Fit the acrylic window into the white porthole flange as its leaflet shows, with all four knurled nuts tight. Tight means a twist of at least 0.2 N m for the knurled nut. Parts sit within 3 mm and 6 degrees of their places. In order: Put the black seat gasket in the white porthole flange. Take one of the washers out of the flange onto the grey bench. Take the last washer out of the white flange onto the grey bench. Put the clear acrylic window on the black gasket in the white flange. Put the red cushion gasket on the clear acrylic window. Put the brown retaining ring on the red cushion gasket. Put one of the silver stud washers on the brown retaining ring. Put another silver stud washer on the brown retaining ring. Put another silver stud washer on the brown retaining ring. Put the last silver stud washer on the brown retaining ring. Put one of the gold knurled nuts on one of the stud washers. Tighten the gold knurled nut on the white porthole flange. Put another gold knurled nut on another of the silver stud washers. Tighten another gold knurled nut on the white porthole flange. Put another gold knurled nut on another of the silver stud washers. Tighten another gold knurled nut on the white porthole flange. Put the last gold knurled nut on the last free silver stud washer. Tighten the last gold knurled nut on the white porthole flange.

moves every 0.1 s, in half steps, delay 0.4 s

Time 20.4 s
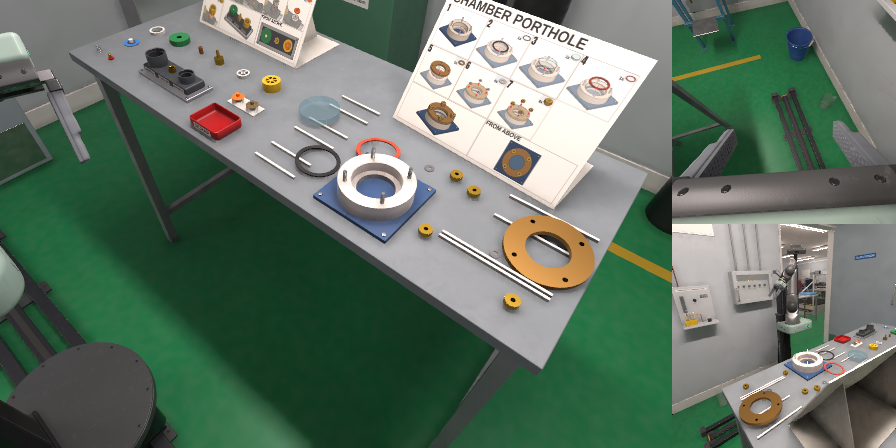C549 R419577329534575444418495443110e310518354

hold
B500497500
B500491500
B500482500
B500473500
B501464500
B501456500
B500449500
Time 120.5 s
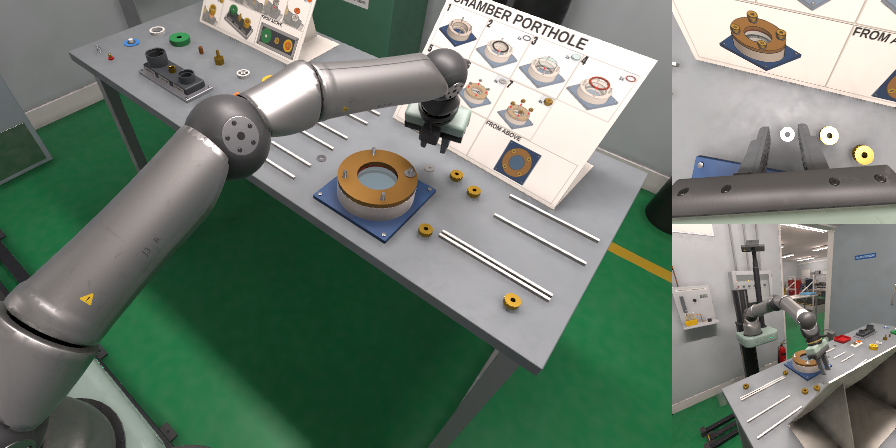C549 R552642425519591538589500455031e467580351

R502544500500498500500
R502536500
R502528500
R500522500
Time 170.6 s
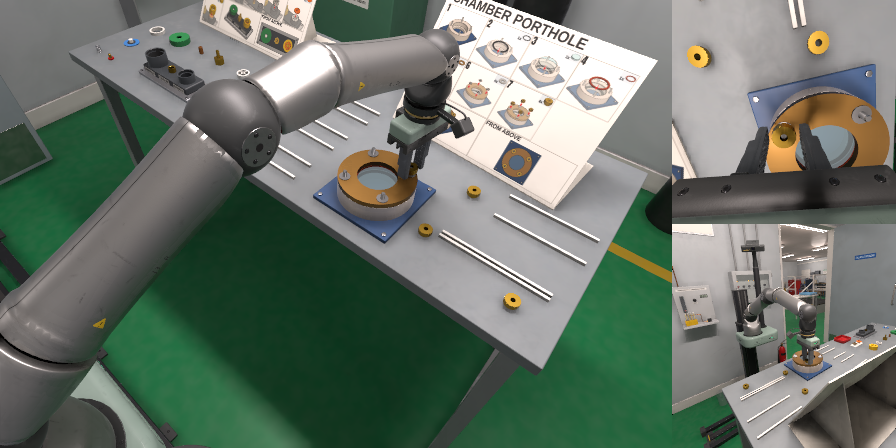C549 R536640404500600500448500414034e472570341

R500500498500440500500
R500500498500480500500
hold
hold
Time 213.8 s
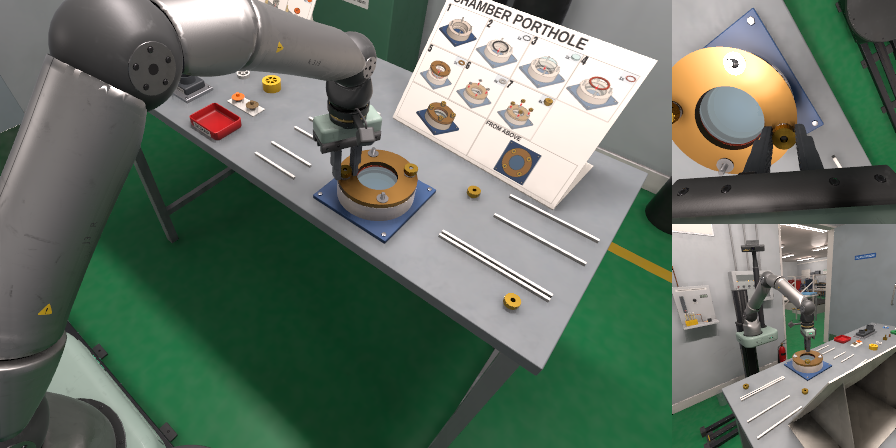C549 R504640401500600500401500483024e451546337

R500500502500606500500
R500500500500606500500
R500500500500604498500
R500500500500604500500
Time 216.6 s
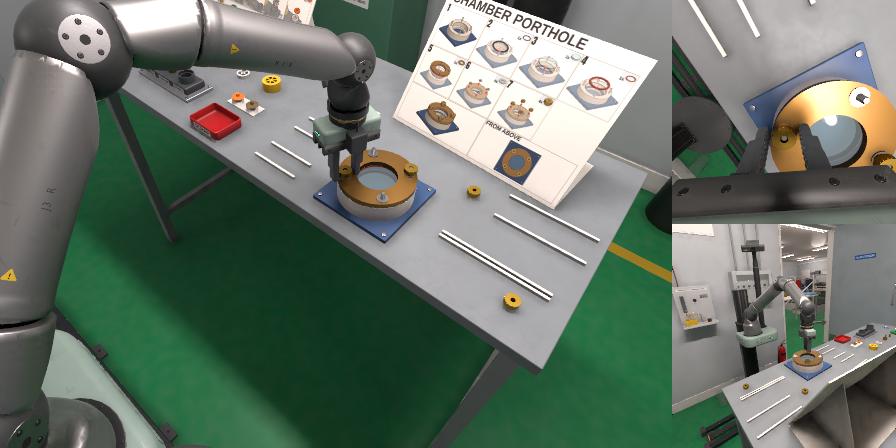C549 R504641401500600500578500562034e435553351

R500500500500396500500
R500500500500394500500
R500500500500394500500e516494487
R500500500500396500500
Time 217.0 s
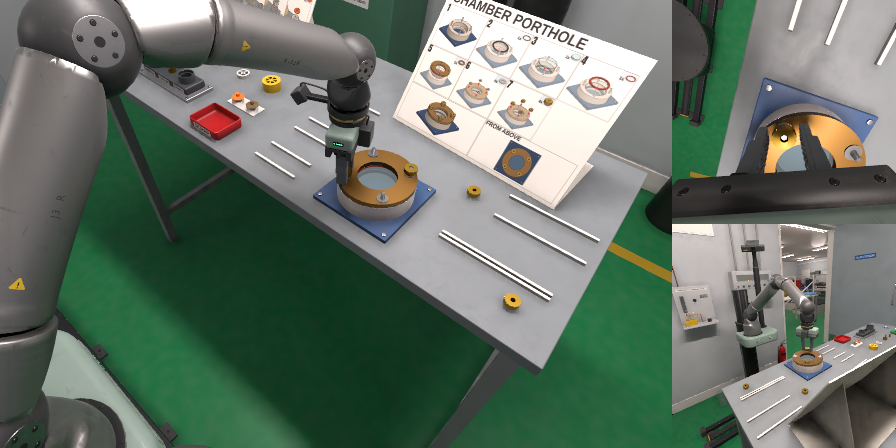C549 R504641401500600500509500600034e440550347

R500500500500394500500
R502500500500394500500
R500500500500394500500
R498500500500396498500
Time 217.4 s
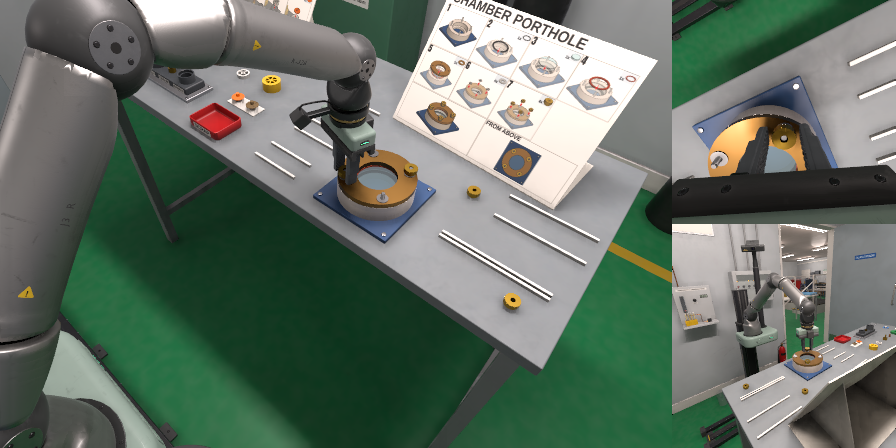C549 R504641402500600500434500576034e444548343

R500500500500396498500
R500500500498394500500
R500498500498394500500
R500500500500396500500
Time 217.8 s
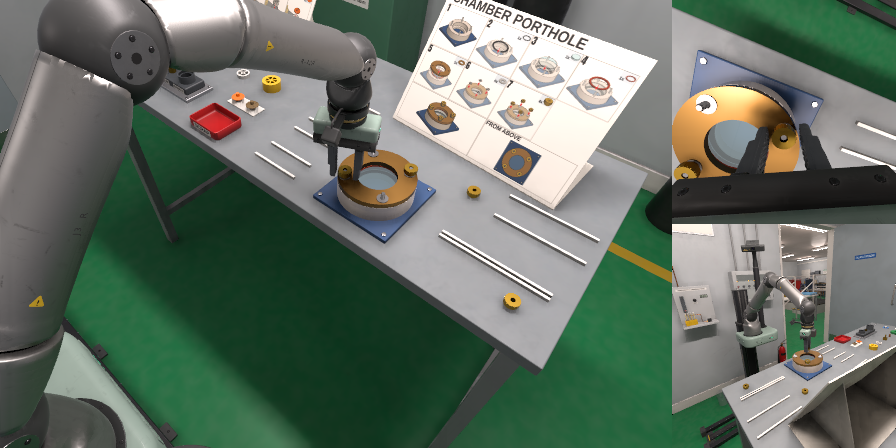C549 R504641401500600500400500505034e449547339

R500500500500396500500
R500500500500394500500e518500487
R500500500500394502500
R500500500500394500500
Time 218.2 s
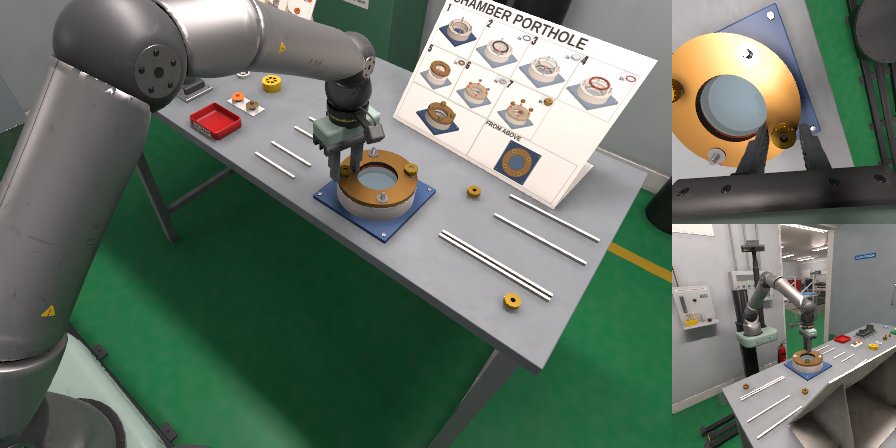C549 R504641401501600500428500431034e454546335

R502500500500394500500
R498500500500402500500
R500500500500440500500
R500500500500480500500
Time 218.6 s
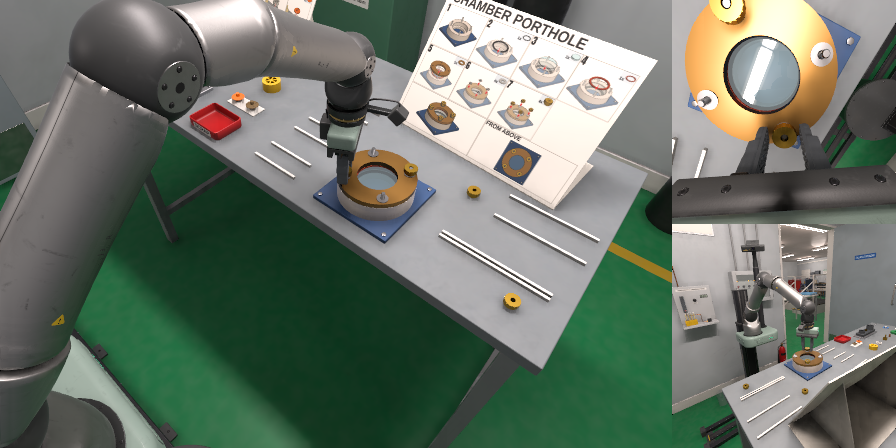C549 R504641401500600500500500400034e459547331

hold
hold
R500500500500514500478
R500500500500532500500
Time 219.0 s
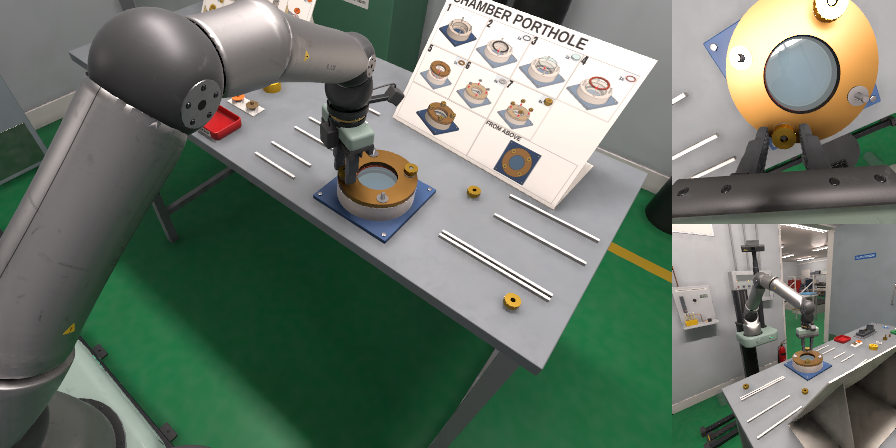C549 R504641401500600500546500411034e462547329

R500500500500564500500
R500500500500592500500
R500500500500604500500
R500500500500606500500
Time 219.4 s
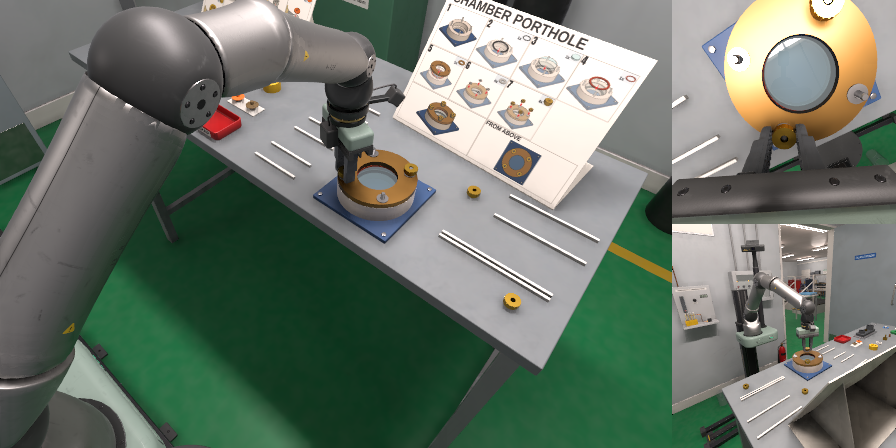C549 R504641401500600500535500406024e461547330

R500500500500606500500e471498519
R500500500500604500500
R500500500500604500500
R500500500500606500500
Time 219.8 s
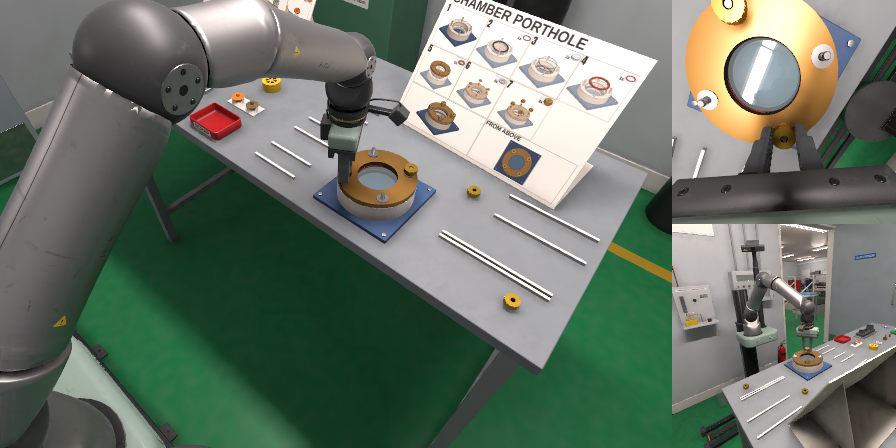C549 R504641401500600500462500408024e457546333

R500500500500606498500
R500500500500606498500
R500500500500606500500
R500500500500604500500
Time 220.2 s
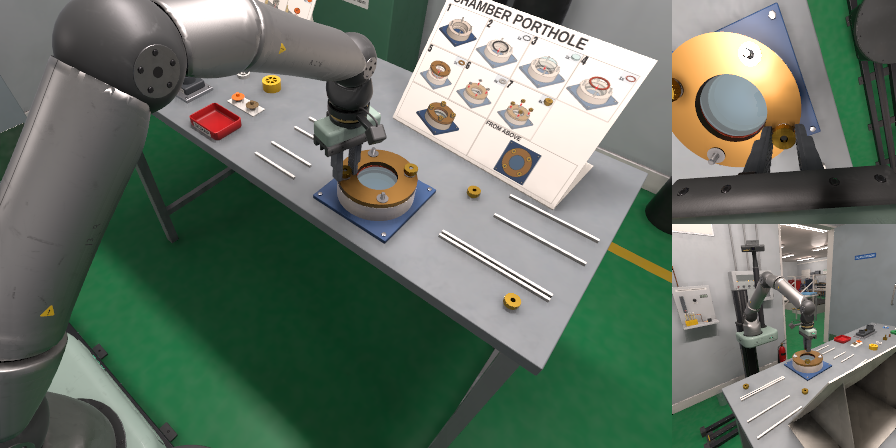C549 R504641401500600500407500464024e452546337

R500500500500606500500
R500500500500606500500
R500500500500606500500e473508523
R500502500500606500500
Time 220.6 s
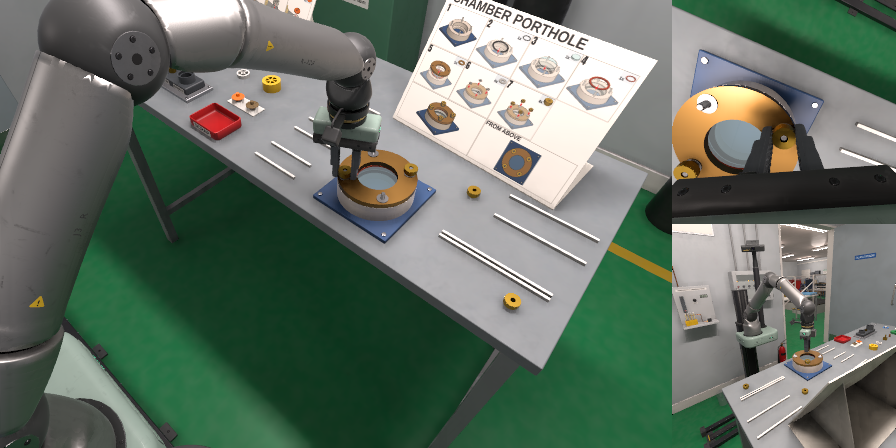C549 R504641401500600500409500542024e447547341

R500502500500606498500
R500502500500606498500
R500502500500604500500
R500502500500604500500
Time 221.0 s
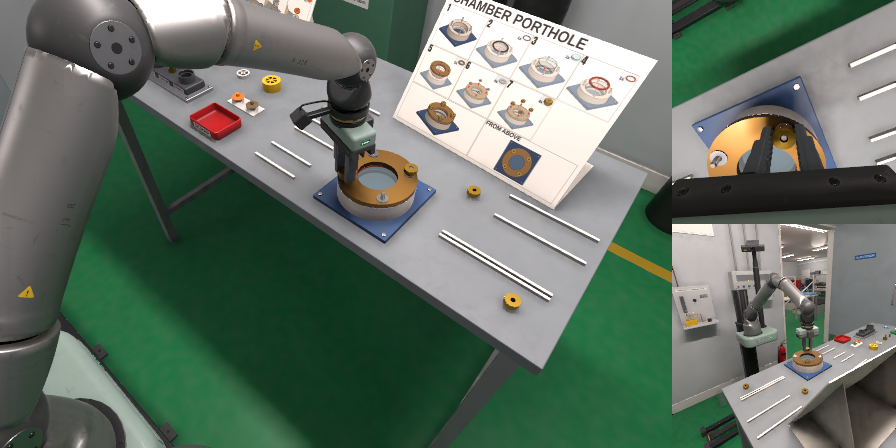C549 R504641401500600500468500595024e442549345

R500502500500606500500
R500502500500606500500
R500502500500606500500e475518522
R500502500500606500500
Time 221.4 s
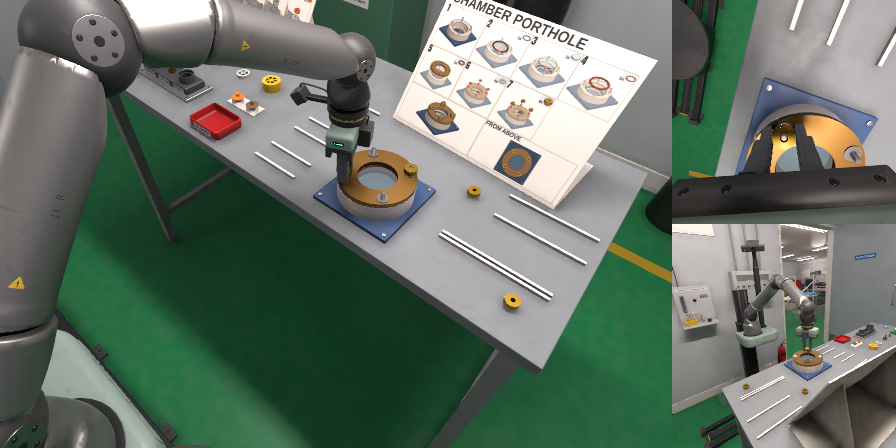C549 R504641401500600500546500589024e437551349

R500502500500604500500
R500502500500598500500
R500502500500560500500
R500502500500522500500
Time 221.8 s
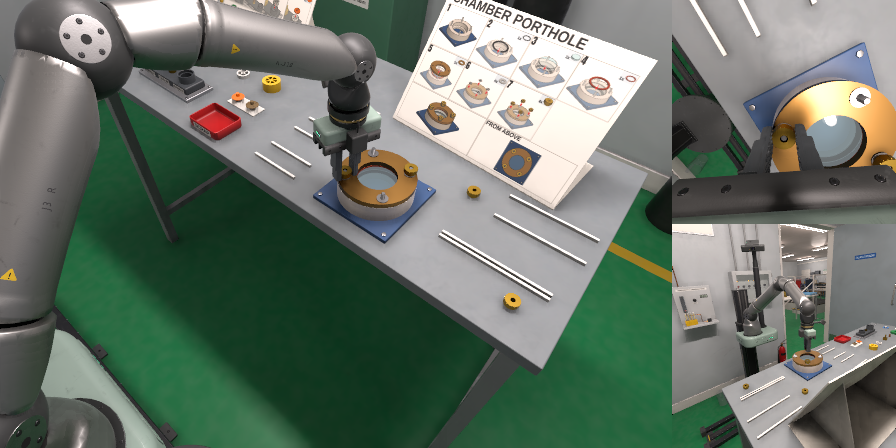C549 R504641401500600500596500528024e433555353

hold
hold
R500502500500486498515
R500502500500466498510
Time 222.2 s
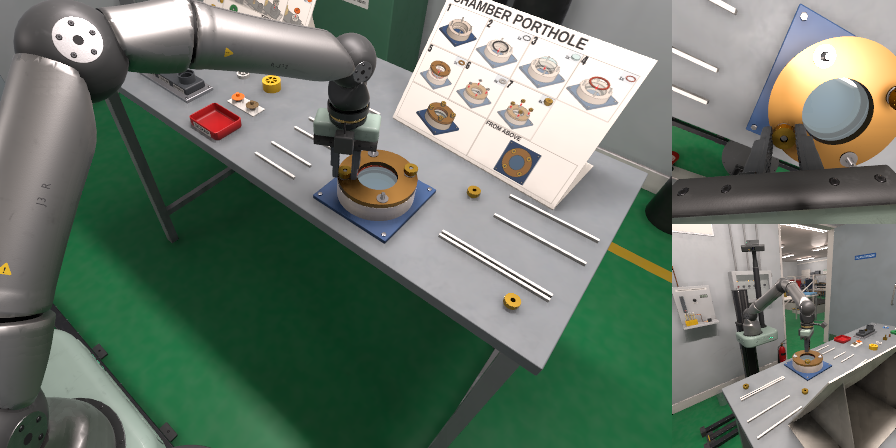C549 R504641401500600500598500481024e431557356

R500502500500436500500
R500498500498410500500
R500498500500398500500e516488485
R500500500500394500500
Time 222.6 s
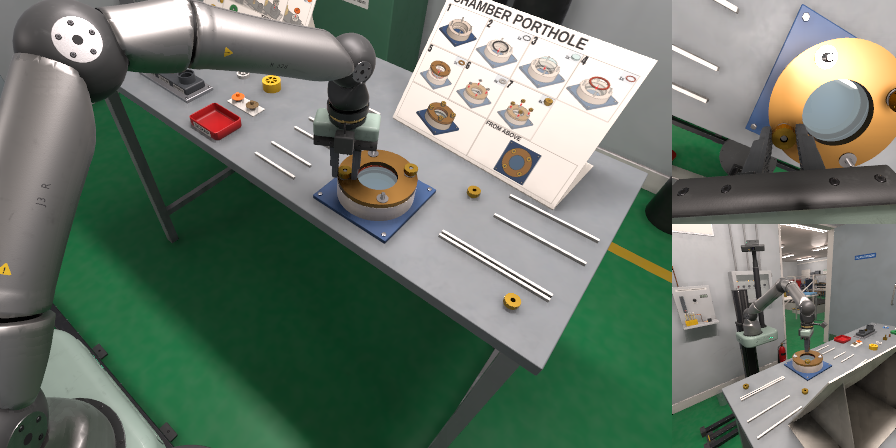C549 R504641401501600500600499493034e431556355

R500500500500394500500
R500498500500394500500
R500500500500394500500
R500500500498394500500
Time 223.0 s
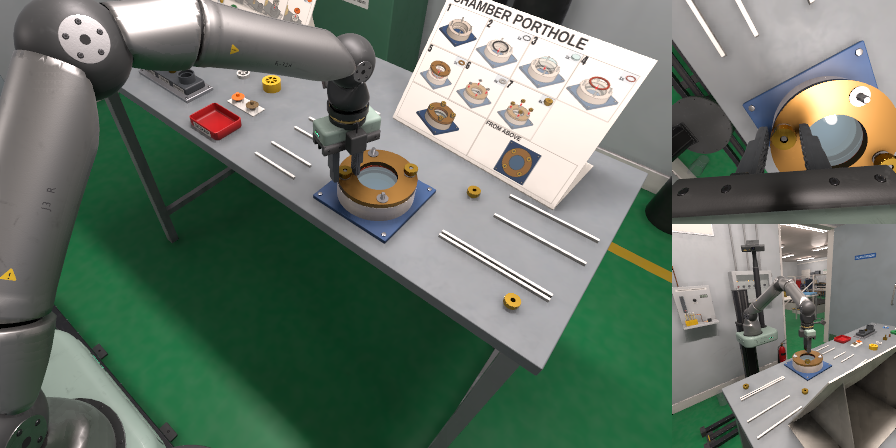C549 R504641401500600500578500562034e434553351

R500500500498394500500
R500498502500396500500
R500500500500396502500
R500500500500394502500
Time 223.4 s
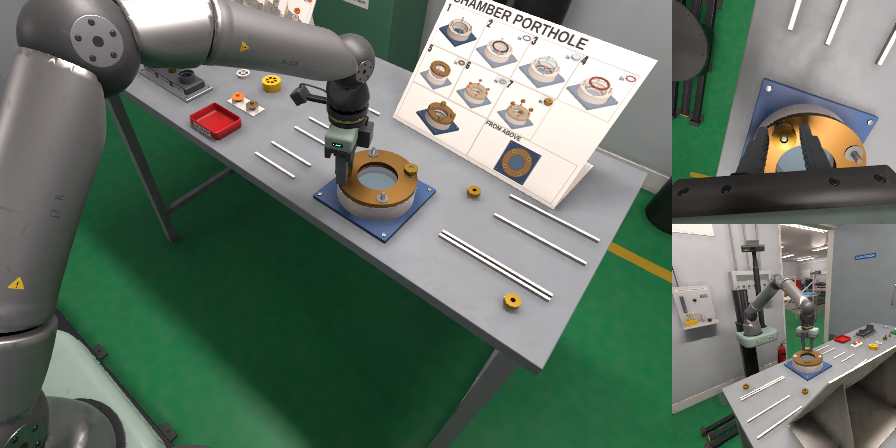C549 R504641401500600500509500600034e439550347

R500500500500394500500e516494487
R500500500500394500500
R498500500500394500500
R502500498500396500500
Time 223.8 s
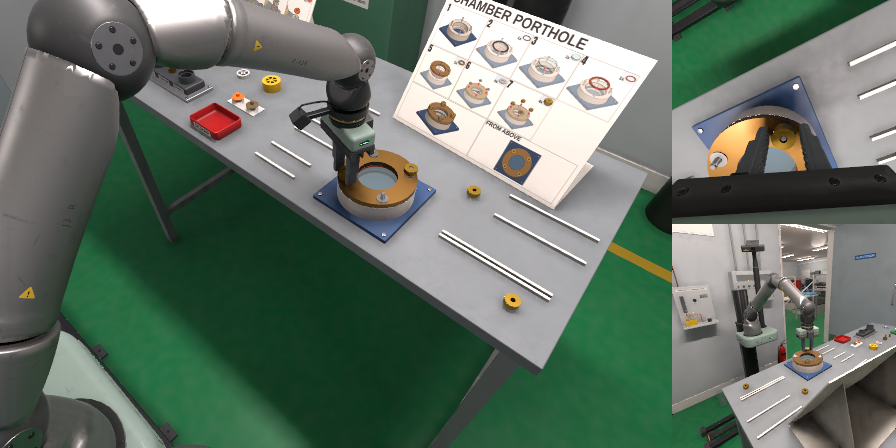C549 R504641401500600500427500568034e445548342

R500500500500396500500
R500500502500394500500
R500498500500394500500
R500500500500394500500
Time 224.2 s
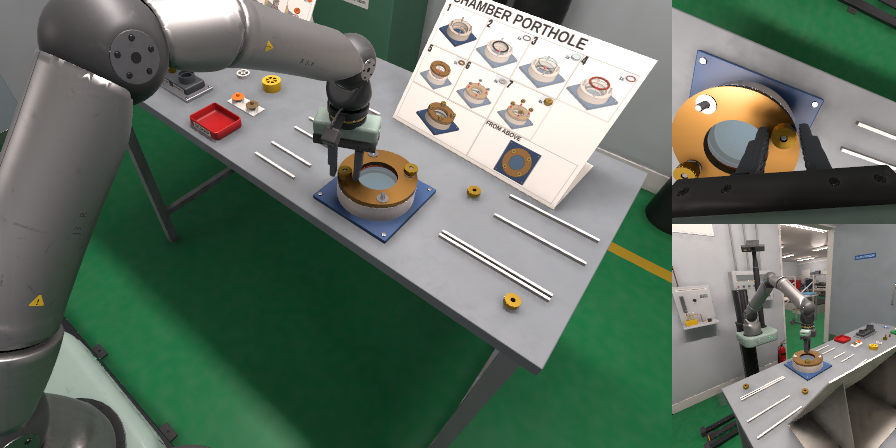C549 R504641401500600500400500495034e449547339

R500500500500396500500
R500500500500396500500
R500500500500394500500
R500502500500394500500e516500487
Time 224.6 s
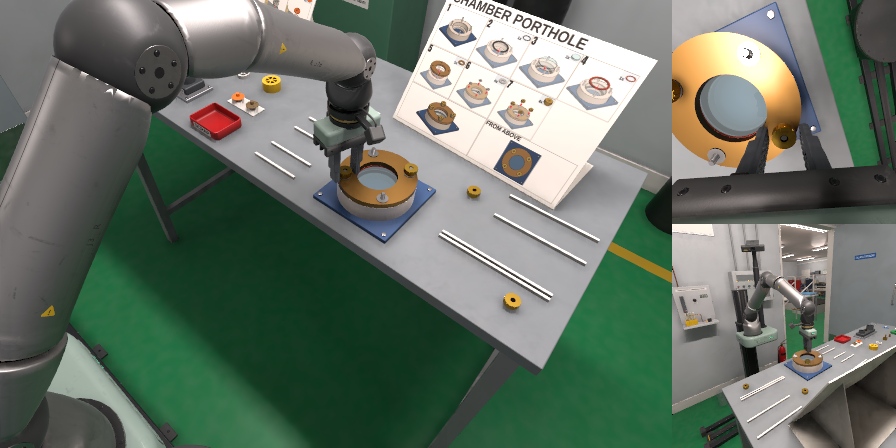C549 R504641402500600500428500431034e455546335

R500500500500396500500
R498500500500404500500
R500500500500440500500
R500500500500478500500
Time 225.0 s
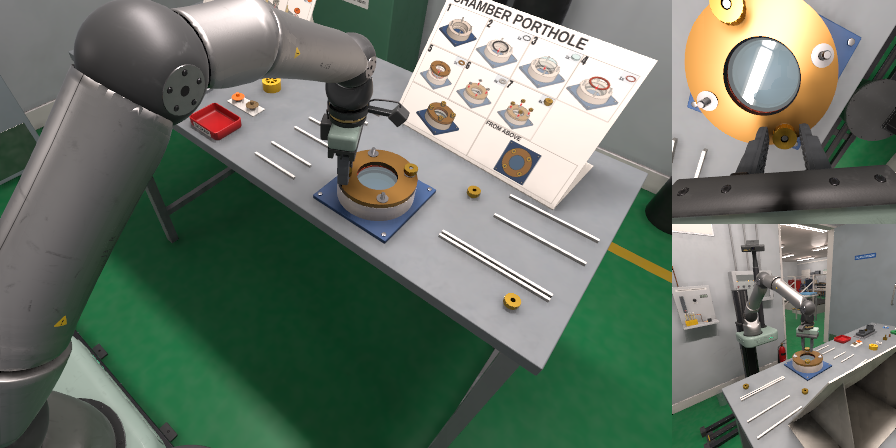C549 R504641401500600500500500400034e459547332

hold
hold
hold
hold
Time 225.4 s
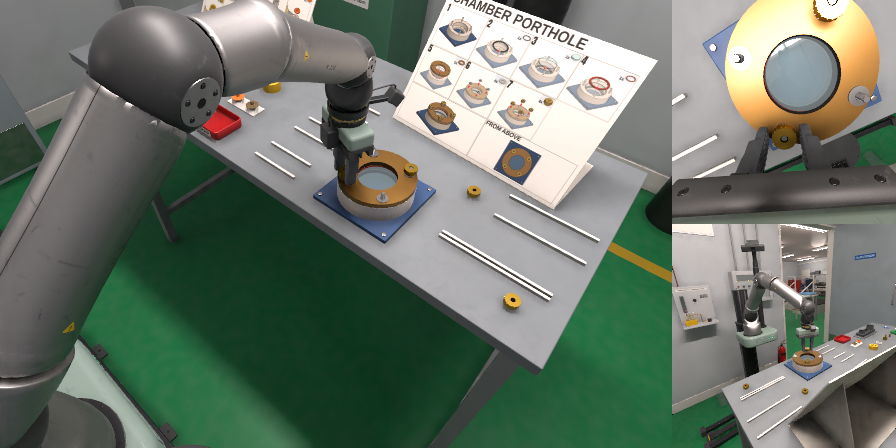C549 R504641402500600500546500411034e462547330

R500500500500514500478
R500500500500532500500
R500500500500562500500
R498500500500588500500
R498500500500600500500
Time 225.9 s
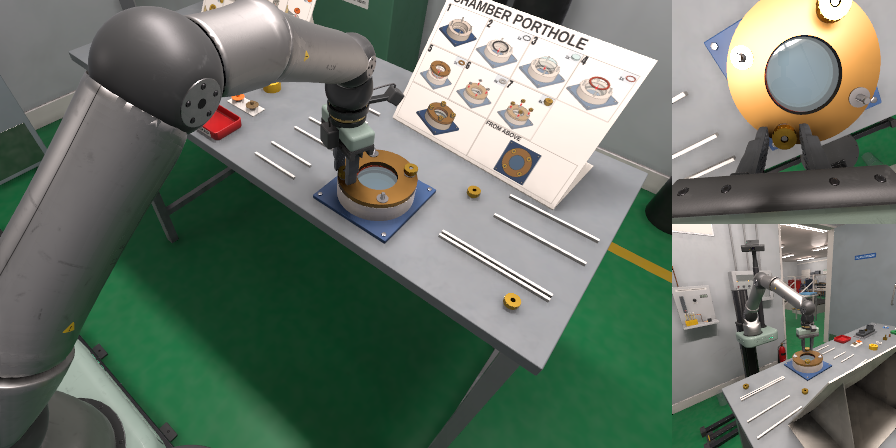C549 R504641401500600500542500409026e462547330

R498500500500602500500
R498500500500602500500
R498500500500602500500
R500500500500602500500
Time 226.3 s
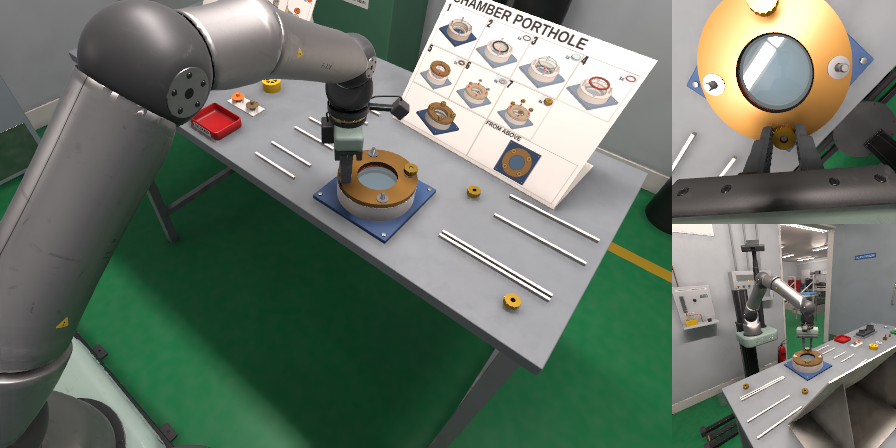C549 R504641401500600500483500401024e458546332

R500500500500602500500
R500500500500602500500e473502521
R500500500500602500500
R500500500500602500500
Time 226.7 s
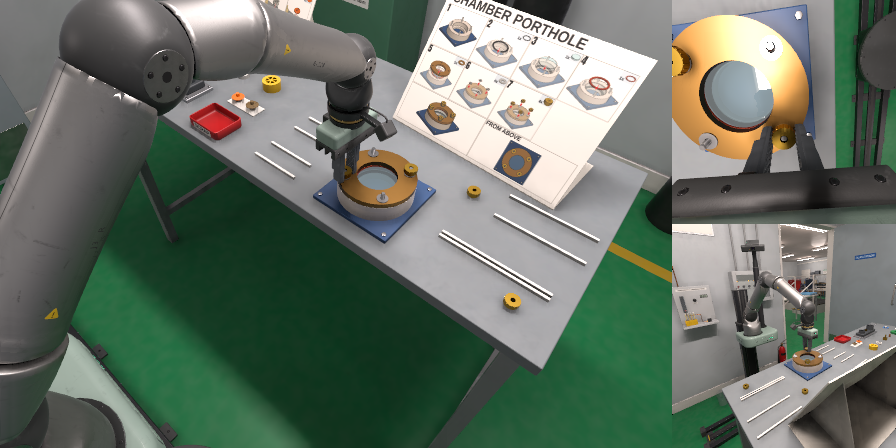C549 R504641401500600500419500442024e454546336

R500500500500602500500
R500500500500602500500
R500500500500602500500
R500500500500602500500
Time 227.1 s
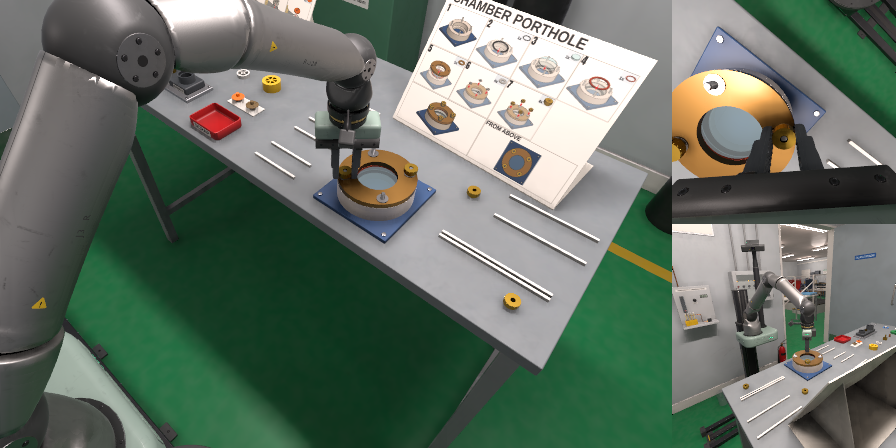C549 R504641401500600500401500516024e448547340

R500500500500602500500
R500502500500602500500
R500502500500598500500e475512520
R500500500500572500500
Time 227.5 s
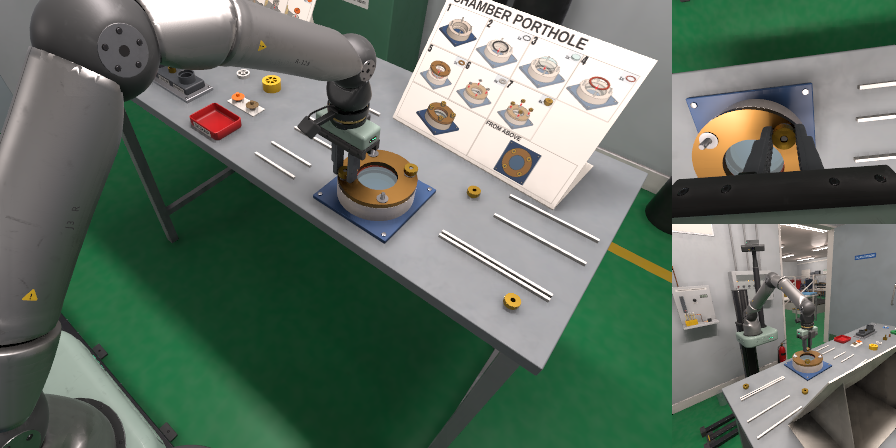C549 R504641401500600500441500581024e444548343

R500500500500546500500
R500500500500536500500
R500500500500534500500
R500500500500534500500
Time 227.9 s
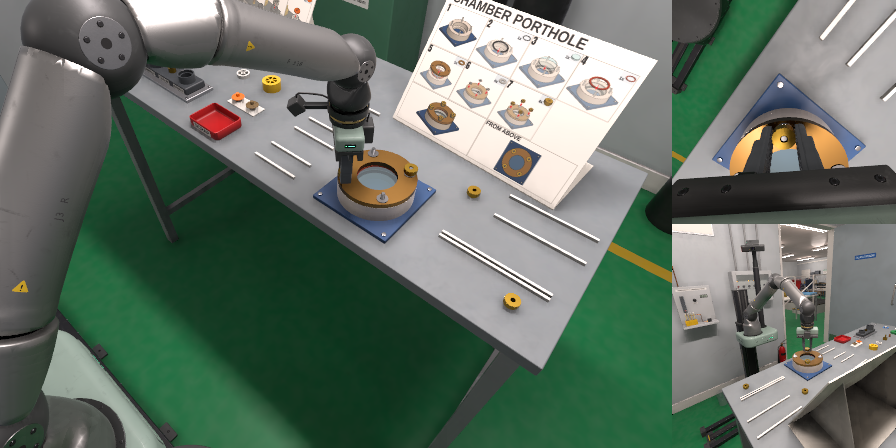C549 R504641401500600500505500600024e440550347

R500500500500534500500
R500500500500534500500
R500500500500532500500
R500500500500532500500
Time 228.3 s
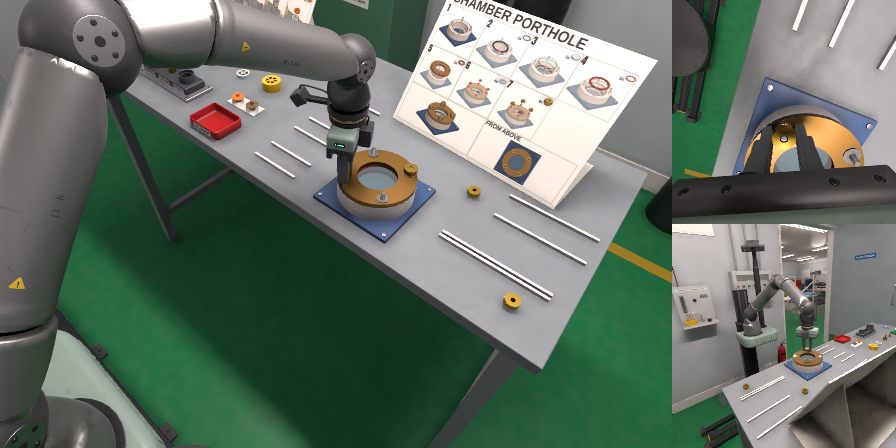C549 R504641401500600500534500594024e438551348

R500500500500534500500
R500500500500536500500
R500500500500534500500
R500500500500534500500
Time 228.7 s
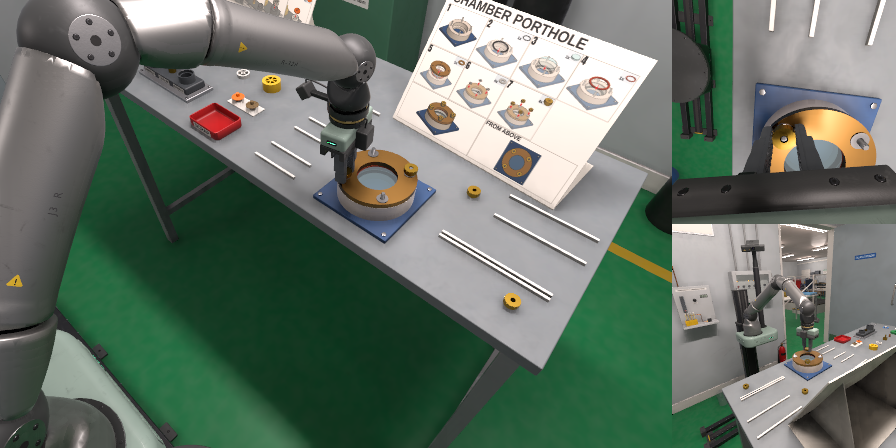C549 R504641401500600500553500585024e437551349

R500500500500536500500
R500500500500536500500
R500500500500534500500
R500500500500534500500
